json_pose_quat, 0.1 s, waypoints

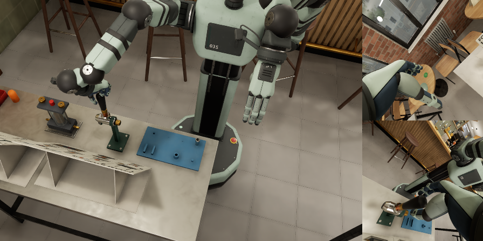R 463 -377 291, 0 1 -100, -95 32 0, 37, tips 12 14 104, 21 64 105, 6 64 106, -8 35 49. L 552 113 551, 0 0 -100, -100 0 0, 81, tips 13 10 103, 18 -89 104, 3 -89 105, -11 -90 102. Base. Camera 1042 43 1126, -56 -12 -82, -27 96 4
{"right": {"position": [0.463, -0.377, 0.291], "rotation": [0.003, -0.583, 0.812, 0.001], "gripper": 0.037, "thumb": [0.012, 0.014, 0.104], "index": [0.021, 0.064, 0.105], "middle": [0.006, 0.064, 0.106], "ring": [-0.008, 0.035, 0.049]}, "left": {"position": [0.552, 0.113, 0.551], "rotation": [0.000, 0.707, -0.707, -0.002], "gripper": 0.081, "thumb": [0.013, 0.010, 0.103], "index": [0.018, -0.089, 0.104], "middle": [0.003, -0.089, 0.105], "ring": [-0.011, -0.090, 0.102]}, "base": [0.000, 0.000, 0.000]}

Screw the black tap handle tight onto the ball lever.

{"right": {"rotation": [0.002, -0.760, 0.650, 0.002], "gripper": 0.041, "thumb": [0.011, 0.013, 0.104], "index": [0.020, 0.066, 0.105], "middle": [0.006, 0.067, 0.105], "ring": [-0.008, 0.034, 0.054]}, "left": {"position": [0.551, 0.113, 0.552], "rotation": [0.000, 0.707, -0.707, -0.001]}, "base": [0.001, 0.000, 0.000]}
